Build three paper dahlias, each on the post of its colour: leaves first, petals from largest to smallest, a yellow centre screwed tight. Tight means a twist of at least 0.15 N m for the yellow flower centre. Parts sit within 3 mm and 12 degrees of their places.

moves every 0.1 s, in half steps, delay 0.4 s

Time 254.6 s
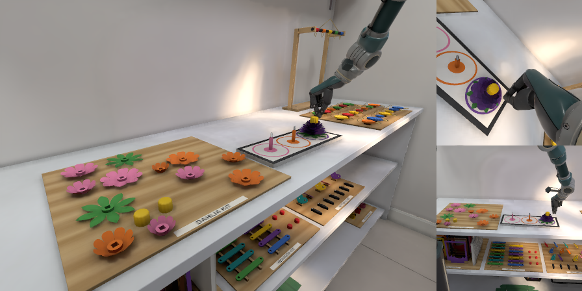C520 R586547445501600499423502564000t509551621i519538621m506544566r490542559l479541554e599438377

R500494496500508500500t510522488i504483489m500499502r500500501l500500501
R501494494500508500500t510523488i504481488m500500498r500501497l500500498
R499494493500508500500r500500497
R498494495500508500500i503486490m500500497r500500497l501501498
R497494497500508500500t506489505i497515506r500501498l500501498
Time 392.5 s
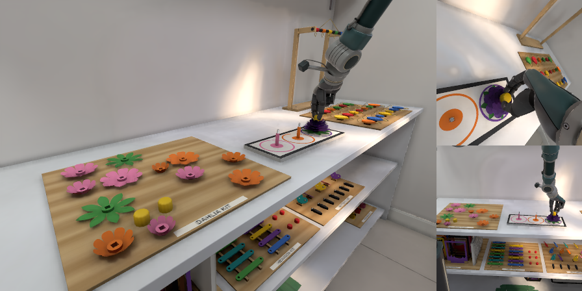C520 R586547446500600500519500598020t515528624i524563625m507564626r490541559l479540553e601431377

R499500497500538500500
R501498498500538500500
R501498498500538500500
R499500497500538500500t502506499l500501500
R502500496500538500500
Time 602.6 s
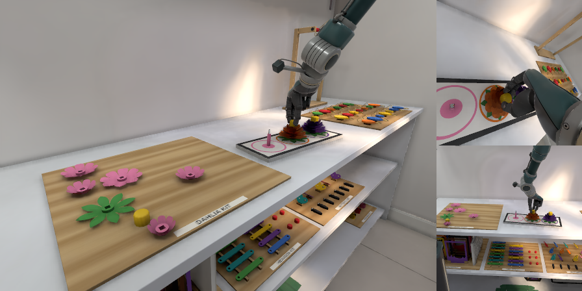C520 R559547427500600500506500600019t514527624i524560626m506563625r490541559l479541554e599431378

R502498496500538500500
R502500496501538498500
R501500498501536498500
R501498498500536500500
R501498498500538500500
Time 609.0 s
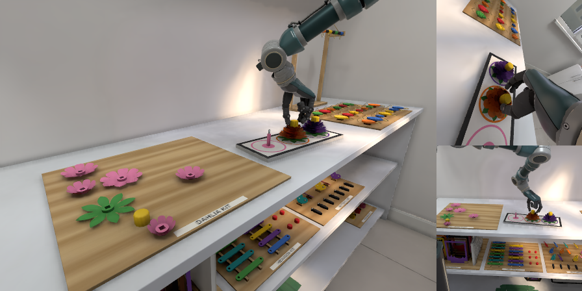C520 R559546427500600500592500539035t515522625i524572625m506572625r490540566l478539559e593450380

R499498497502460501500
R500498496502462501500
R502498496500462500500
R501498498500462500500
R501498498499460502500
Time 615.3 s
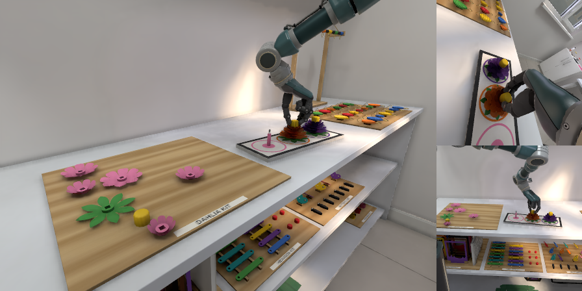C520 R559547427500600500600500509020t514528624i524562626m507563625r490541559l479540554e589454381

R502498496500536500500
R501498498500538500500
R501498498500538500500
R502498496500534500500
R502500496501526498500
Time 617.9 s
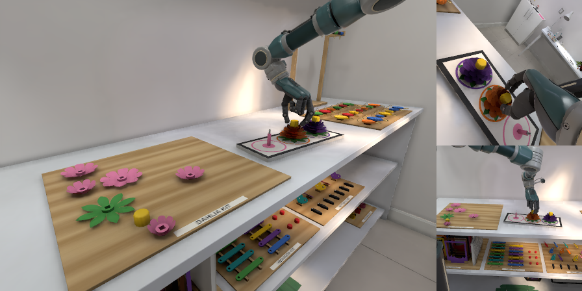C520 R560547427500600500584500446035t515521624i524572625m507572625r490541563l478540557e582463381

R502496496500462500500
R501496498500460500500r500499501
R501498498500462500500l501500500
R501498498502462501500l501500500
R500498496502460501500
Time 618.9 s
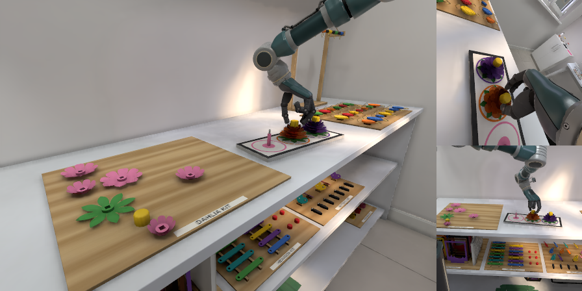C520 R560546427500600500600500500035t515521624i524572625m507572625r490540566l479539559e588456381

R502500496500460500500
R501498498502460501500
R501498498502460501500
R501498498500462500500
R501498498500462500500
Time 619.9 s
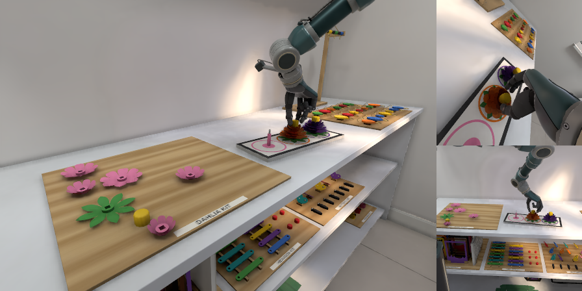C520 R560546427500600500574500567035t515521624i524572625m507572625r490540566l479539559e596444379

R502498496499460502500
R501498498499462502500
R501498498500462500500
R499498497502460501500
R499498497502460501500
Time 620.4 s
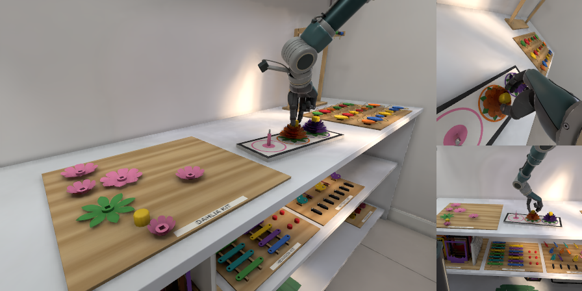C520 R560546427500600500545500589035t515521624i524572625m507572625r490540566l479539559e598437378

R499500497500462500500
R502500496500462500500
R501500498500460500500
R499500497500466500500
R501498498500478500500
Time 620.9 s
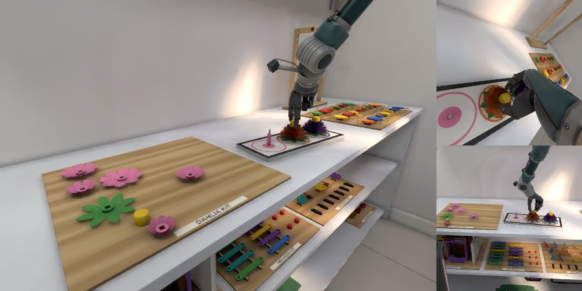C520 R560546427500600500514500599035t515521624i524572625m507572625r490540566l479539559e599432378

R502498496500488500500
hold
hold
hold
R498498499t500505500i500495500m500495500
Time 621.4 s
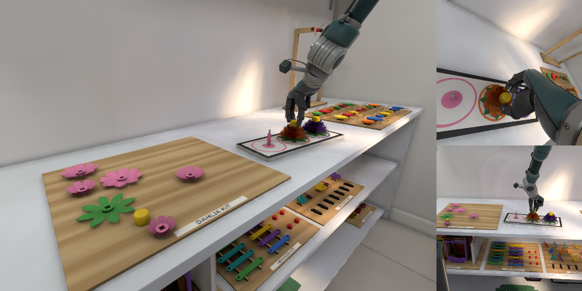C520 R560547427501600500484500599035t515521624i524572625m507572625r490540566l479539559e599428377

R496498498
Rt500505500i500495500m500495500
R497498497t500504500i500494500m500495500
Rt500504500i500495500m500495500
Rt500499500i500494500m500495500
R501498498i500494500m500499500
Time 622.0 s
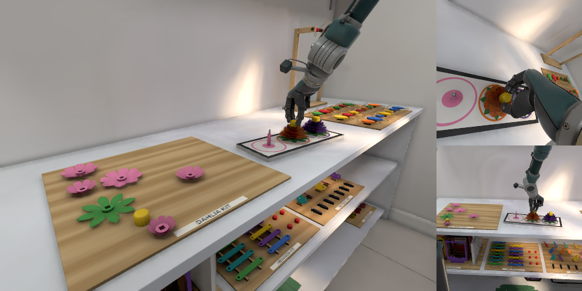C520 R559547427500600500484500599026t515526624i524567626m507567625r490540566l479539559e599428377

Rt501504499i500498499m500498499
Rt501510498i499498499m500497498r500501498l500500498
Rt501508498i499498498r500500497
Rt500507499i499496499l501500497
Rm499496499r500500497
Rr500500497l500500498
Rl500500498
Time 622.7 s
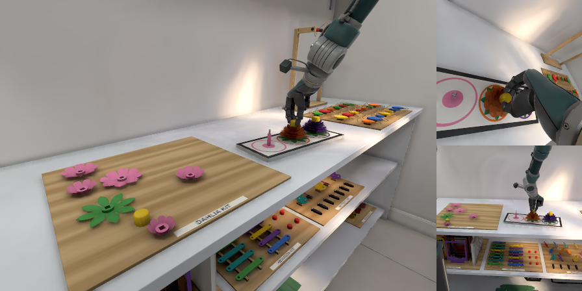C520 R559547427500600500484500599020t515528624i524562626m507563625r490540564l479539558e599428377

Rm500497499r500501498l500501498
R501498498502506501500
R501498498502512501500
R501498498500522500500r500501498l500500499
R501498498500532500500
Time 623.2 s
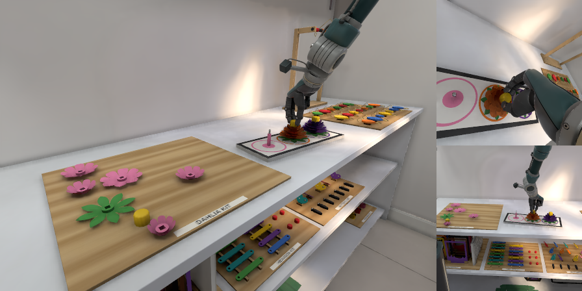C520 R559547427500600500484500599020t515528625i524562626m506562625r490540561l479540555e599428377

R501498498500536500500
R501498498500538500500
R501500498500538500500
R501500498500536500500
R502500496500536500500
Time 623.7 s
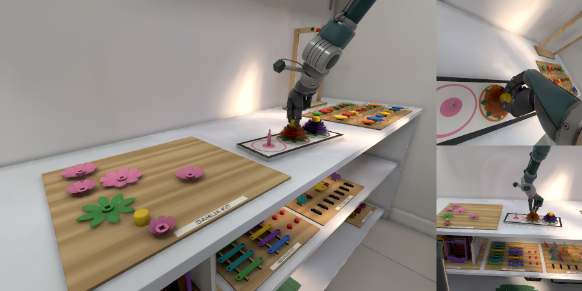C520 R559547427500600500503500600020t514528625i524562626m506562625r490542559l478540553e599430378

R502498496500538500500
R502498496501538498500
R502500496501536498500
R501498498500536500500
R501498498500538500500
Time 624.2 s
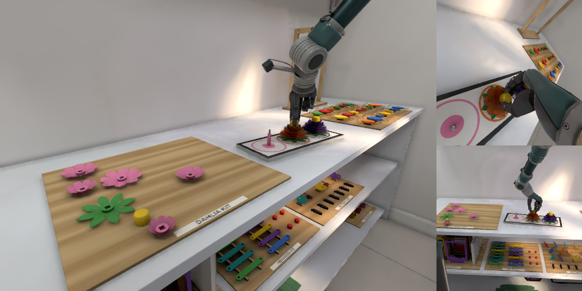C520 R559547427499600500537500593020t514528625i524561626m506562625r490542558l478540553e598434378

R501500498500538500500
R499500497500536500500
R502498496500536500500
R502498496500536500500t503507498
R501500498501538498500
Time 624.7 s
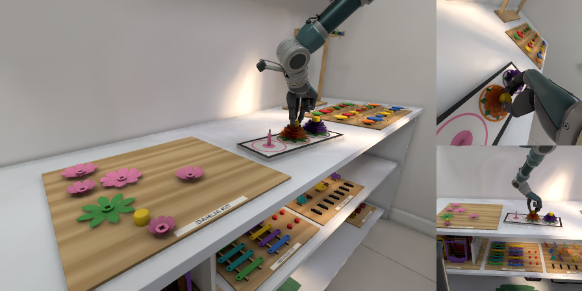C520 R560547427500600500569500572020t514527625i524561626m506562625r490542558l478540553e596442379

R501498498501538498500e482522505
R501498498500536500500i500497499
R501498498500536500500t501507499
R502498496500538500500
R501500498500538500500
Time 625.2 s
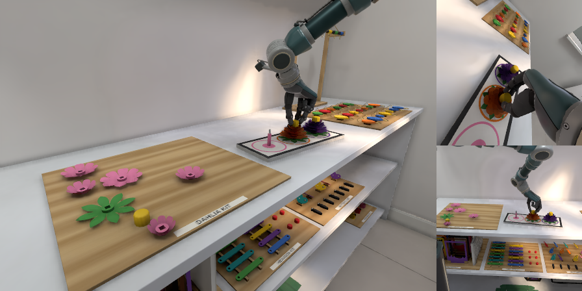C520 R560547427500600500589500545019t514528624i524561626m506562625r490542558l478540553e593449380

R501500498500536500500
R502498496500536500500
R502500496500536500500t503508498i499497499
R501500498500538500500l500501499
R499498497501538498500t503507498i499498499
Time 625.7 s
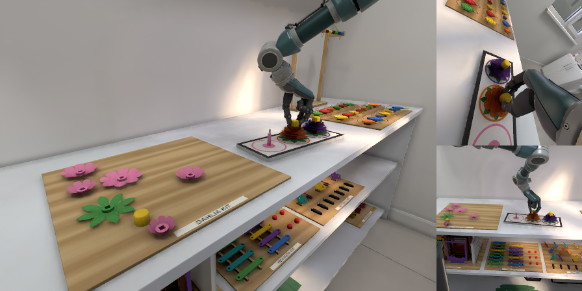C520 R560547427500600500599500515019t514528624i524561625m506562625r490542558l478540553e590453381

R501498498501536498500t502508498i499497499
R501500498502536501500m500497499r500501499
R502500496502536501500t502507499
R502498496500538500500
R501498498500536500500t502508499
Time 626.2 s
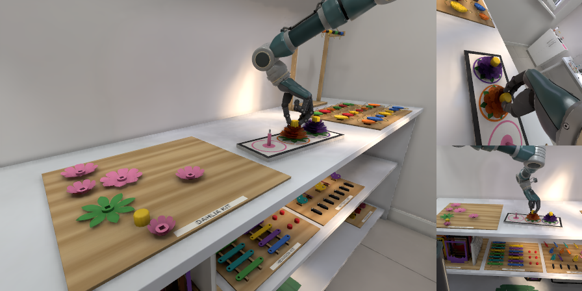C520 R560547427501600500598499478019t514528624i524562625m506562625r490542558l478541552e585459381

R501500498500526500500t502508498
R502498496500516500500t502507498
R502498496500508500500t502508498
Ri499496499
hold
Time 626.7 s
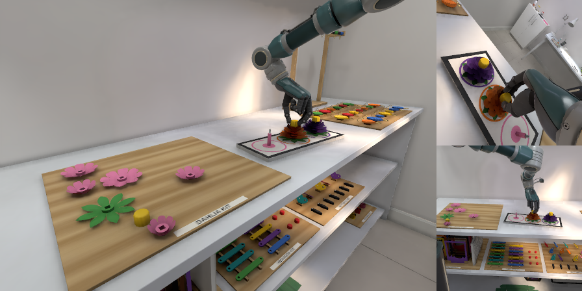C520 R560547427500600500586500449019t514528624i524562625m506563625r490542557l478541552e582463381

hold
Rt502507499i500497499
Rt501505499i500498499m500498499
Rt500502500i500499500m500499500
Rt500499500i500501500m500501500
Rt500499500i500501500m500502500
R501500498t500498500i500502500m500502500
Rt500498500i500503500m500503500
Rt501495500i500508500m500507500r500499501l500499501
Ri500508500m500507500r500500503l500499504
Rt501497500r500500504
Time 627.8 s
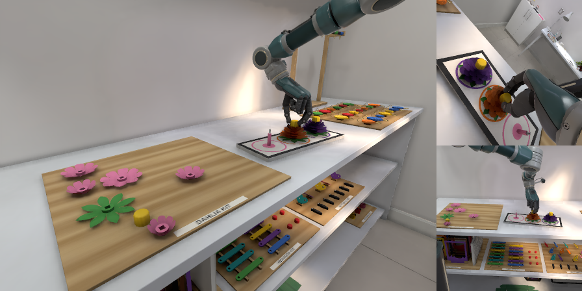C520 R560547427500600500584500446022t514526625i524563625m506563625r490542557l478541552e582463381

Rr500499504
Rr500500503l500500502
hold
Rt500501500r500500502l500500502
R500498496502494501500
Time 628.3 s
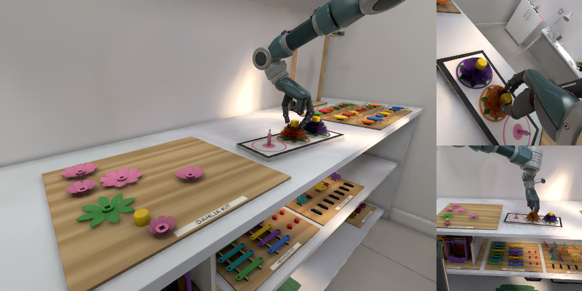C520 R560547427500600500584500446035t515521625i524571625m506571625r490542560l478540555e581463381

R500498496502488501500r500498503l501499502
R502496496500476500500
R503496499500466500500
R501496498500462500500
R501496498500460500500
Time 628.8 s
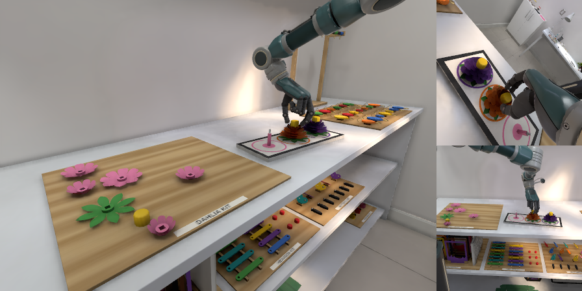C520 R560547427500600500586500449035t515522625i524572625m506572625r490541565l478540559e582462381

R501496498500460500500
R502498496500460500500
R502498496500462500500
R499498497500462500500
R501498498502460501500
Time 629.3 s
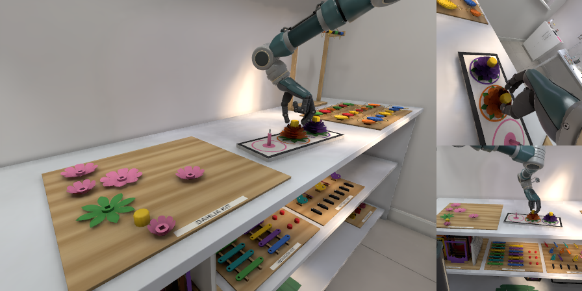C520 R560546427500600500598500482035t515522625i524572625m506572625r490540566l479539559e586459381

R501498498502460501500
R501498498500462500500
R500500496500462500500
R499498497500460500500
R499498497500460500500
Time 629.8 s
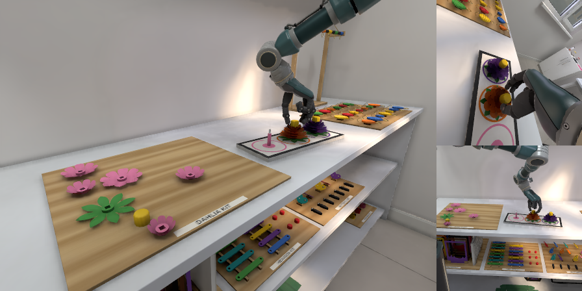C520 R560546428500600500599500515035t515522625i524572625m506572625r490540566l479539559e590454380

R501498498502462501500
R502498496502462501500
R502498496500462500500
R499498497500460500500
R499498497500460500500
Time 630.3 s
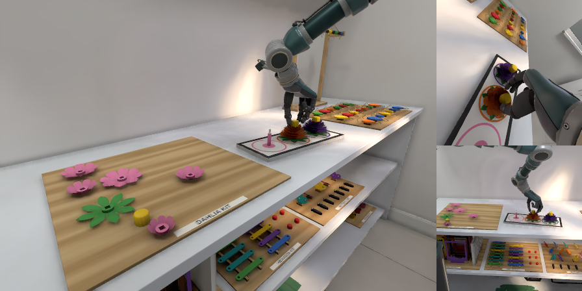C520 R560546428500600500585500552035t515522625i524572625m506572625r490540566l479539559e594447380

R501498498500462500500
R502498496500462500500
R502498496502460501500
R501498498502460501500
R499498497499462502500
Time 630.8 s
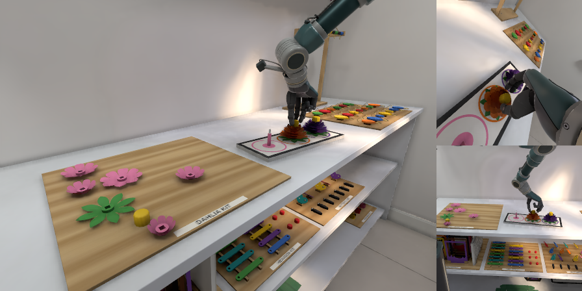C520 R560546428500600500564500577035t515522625i524572625m506572625r490540566l479539559e597442379

R499498497500462500500
R499498497500460500500
R501498498500460500500
R502500496500462500500
R501500498502462501500
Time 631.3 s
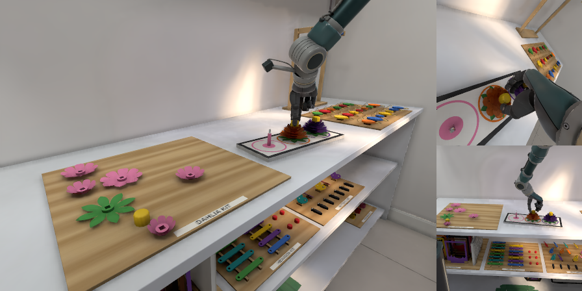C520 R560546428500600500532500595035t515522625i524572625m506572625r490540566l479539559e598435378

R499500497501462503500
R500500496499472502500
R501498498500482500500
R501498498
hold
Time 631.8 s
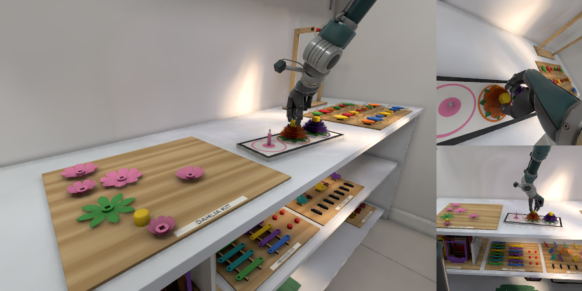C520 R560547428500600500492500600035t515522625i524572625m506572625r490540566l479539559e599429378

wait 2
R497500497t500506500i500495500m500495500
R495500496
Ri500495500m500495500
Rt500505500i500495500m500495500
Rt500500499i500495500m500495500
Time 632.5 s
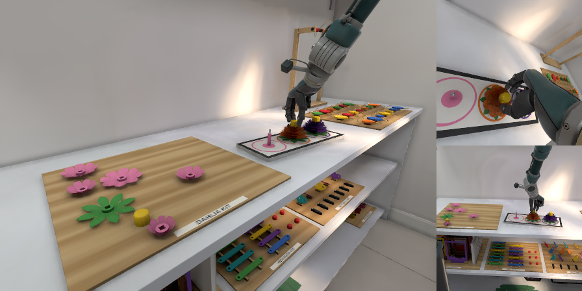C520 R560547427500600500484500599033t515523625i524571625m506571625r490540566l479539559e599428378

Ri500495500m500495500
Rt500499500i500494500
Ri500494499m500500499
R500498496t501504499i499499499m500498499
Rt501509498i499498499m500496498r500500497l500500498
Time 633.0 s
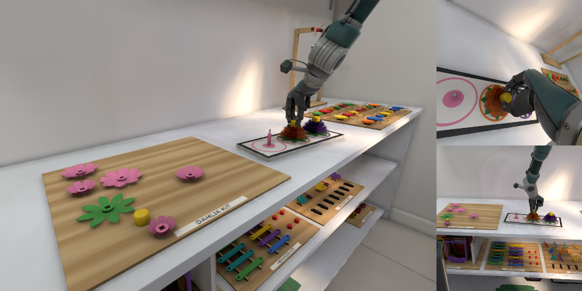C520 R559547427500600500484500599022t515526624i524563626m506563626r490540566l479539559e599428378

Rt501506498i499499499m500497499
Rt501505499i499497499r500500497l501500497
Rm500496499r500500497
Rr500500497l501501498
Rl500500498
R500498496500504500500t500506499r500501498l500500498
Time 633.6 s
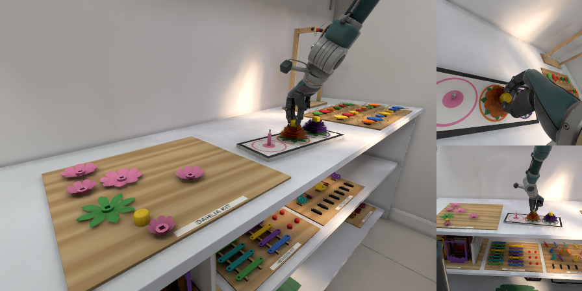C520 R559547427500600500484500599020t515527624i524562625m506563625r490540563l479539557e599428378

R500498496500512500500r500501498l500500498
R501498498500524500500l500501498
R501498498500532500500t501506499r499501498
R501498498500536500500l500501499
R501498498500536500500l500501499
R501498498500538500500r500501499
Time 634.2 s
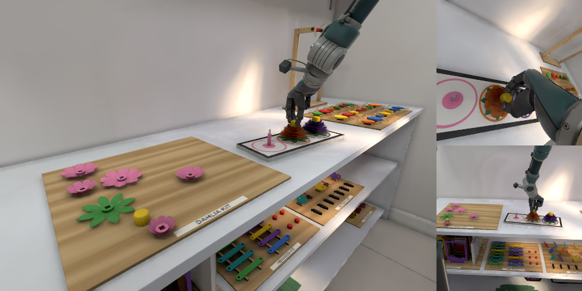C520 R559547427500600500490500600020t514528624i524562625m506563626r491541560l479540554e599429378

R501498498500538500500t502507498m499495498
R501498498501536498500r500501499
R502498496501536498500r500501499l500500499
R502498496500538500500
R502498496500538500500
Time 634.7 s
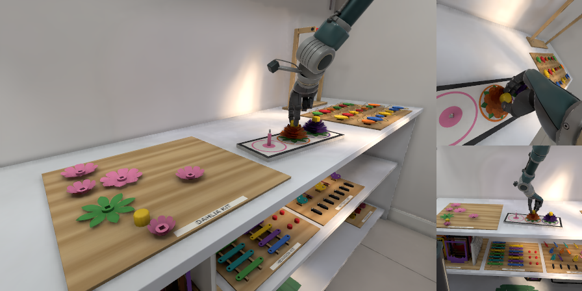C520 R559547427500600500520500598020t514527624i523562625m507562626r490541558l478541552e599432378

R501498498500536500500
R499498497500536500500
R501498498500538500500
R501498498500538500500t500507498i500496499
R502498496500536500500r500500499
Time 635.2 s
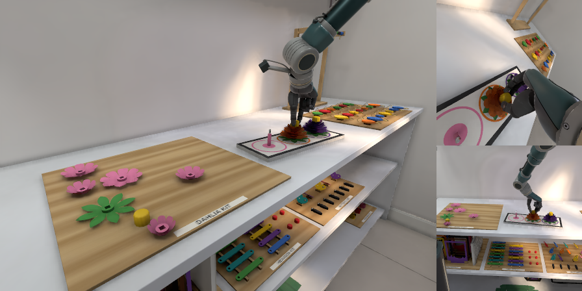C520 R560547427500600500555500583020t515527624i523562625m506562625r490543557l478541551e597440379

R502498496500536500500
R501498498500536500500i499497499
R499498497501538498500e482522505
R499498497501538498500
R501498498500536500500
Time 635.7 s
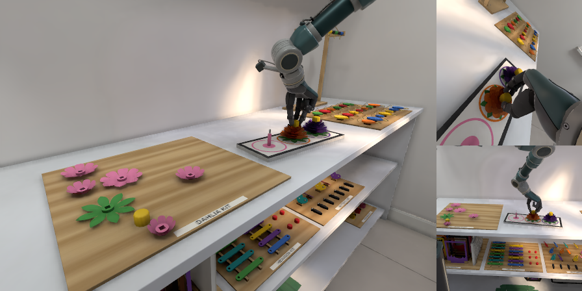C520 R560547427500600500580500560019t515527624i524561625m506562625r490543556l478541551e595446379

R502498496500536500500
R502498496500536500500
R501498498500538500500
R501498498500538500500
R499498497500536500500
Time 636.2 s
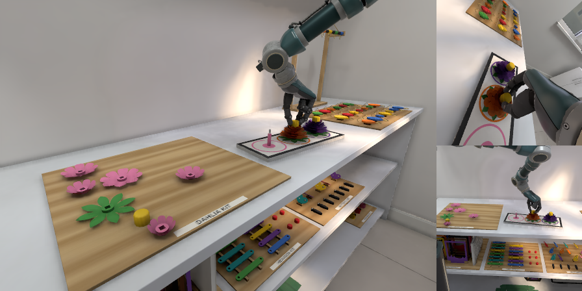C520 R560547427500600500595500532019t514527624i524561625m506562625r490543556l478541551e591451380

R499498497500536500500
R499498497500538500500
R502498496500538500500
R501498498502536501500
R501498498502536501500
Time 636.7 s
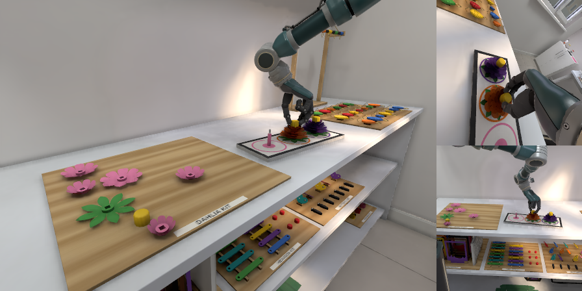C520 R560547427500600500600500495019t514527624i524561625m506562625r490543556l478541551e587457381

R502498496500536500500
R501498498500536500500
R501498498500528500500
R502498496500516500500
R502498496500506500500
